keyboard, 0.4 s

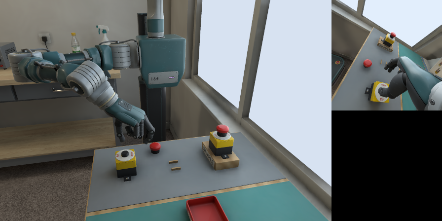R -96 360 552, 1 100 6, 100 0 -3, 57, tips 15 11 124, 24 83 125, 6 82 125, -10 40 66, -22 40 58. Base. Camera 465, 0 44 90, 100 0 0

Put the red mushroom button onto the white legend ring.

> d38 f9 w47 k2 q34 l1 little 1 -1 1
